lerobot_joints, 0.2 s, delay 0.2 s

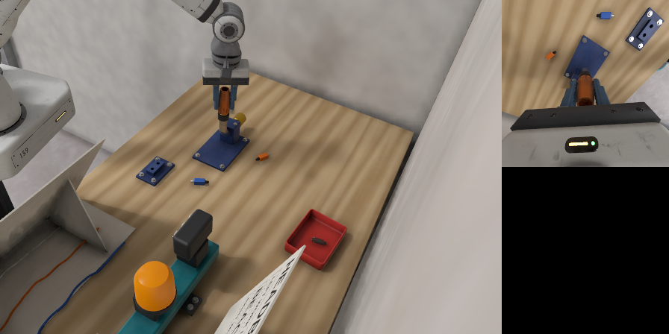R joints -22 35 92 0 53 -91, 599 213 160, 0 0 -100, -92 -39 0, 29. Torso joints 498. Base. Camera 873 -671 852, -15 70 -70, 96 28 8
{"j1.pos": -21.6, "j2.pos": 35.0, "j3.pos": 91.7, "j4.pos": -0.1, "j5.pos": 53.3, "j6.pos": -91.2, "grip.pos": 27, "t1.pos": 497.8, "forward.pos": 0.0, "left.pos": 0.0, "turn_left.pos": 0.0}

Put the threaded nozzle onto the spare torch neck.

{"j1.pos": -21.7, "j2.pos": 35.2, "j3.pos": 91.9, "j4.pos": -0.1, "j5.pos": 52.9, "j6.pos": -32.9, "grip.pos": 0, "t1.pos": 497.6, "forward.pos": -0.1, "left.pos": 0.0, "turn_left.pos": 0.0}
